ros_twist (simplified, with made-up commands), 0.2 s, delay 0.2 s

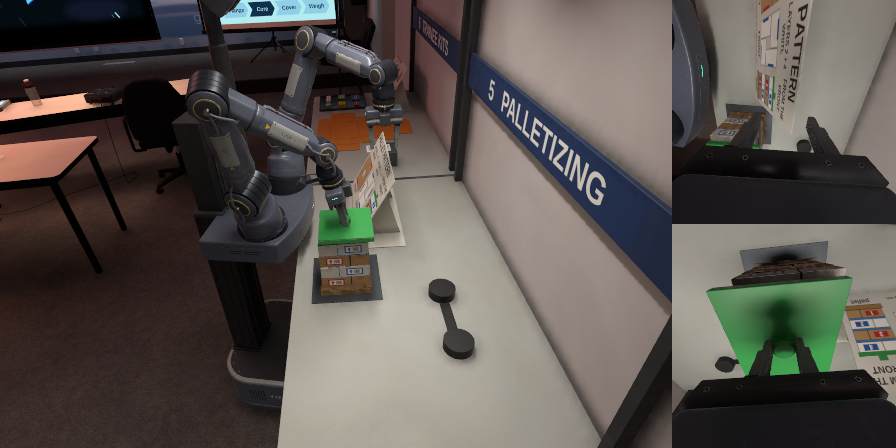R 339 -189 243, 21 4 -98, -18 98 0, 31. L 435 76 362, 0 0 -100, 98 18 0, 66. Base. Camera 530 -1178 919, -18 80 -57, 98 17 -7

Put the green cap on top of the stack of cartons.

right_twist: {linear: {x: -0.003, y: 0.001, z: 0.001}, angular: {x: 0.00, y: 0.00, z: 0.00}}
right_gripper: {position: 0.021}
left_twist: {linear: {x: 0.000, y: 0.000, z: 0.000}, angular: {x: 0.00, y: 0.00, z: 0.00}}
left_gripper: {position: 0.066}
cmd_vel: {linear: {x: 0.000, y: 0.000}, angular: {z: 0.00}}
